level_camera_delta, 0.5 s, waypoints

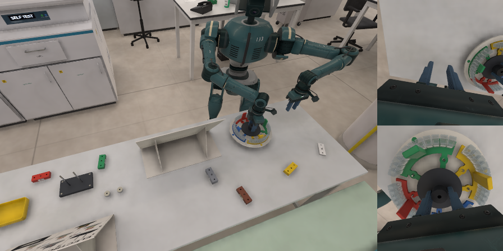R 374 869 741, 1 100 0, 14 0 -99, 38. L 597 787 816, 0 100 0, -95 0 -33, 34. Base. Camera 937, 0 76 65, 100 -1 0

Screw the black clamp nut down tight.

R499501499500479501508 L500500500 B500500500
